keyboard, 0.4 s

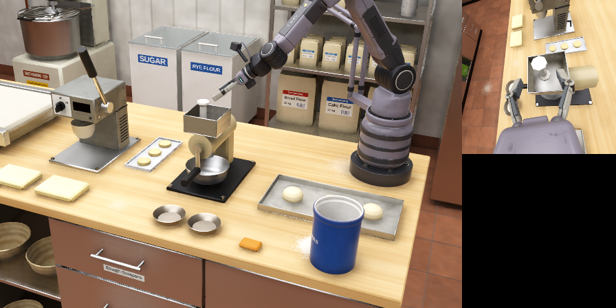R -21 582 1545, -74 64 19, 26 0 97, 62. Camera 1801, 1 45 89, 100 -2 0

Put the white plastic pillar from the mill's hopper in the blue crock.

> a21 f16 w6 x7
